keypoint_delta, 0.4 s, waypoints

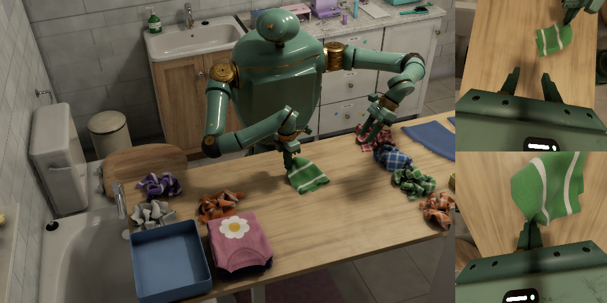R 150 1179 1412, 2 100 -3, 46 -4 -89, 2. L 427 1033 1368, -53 81 -23, -18 15 97, 45. Base. Camera 1243, -4 62 79, 100 7 0

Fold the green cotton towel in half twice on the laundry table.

R500498500498500503502500495 L500500500 B500500500
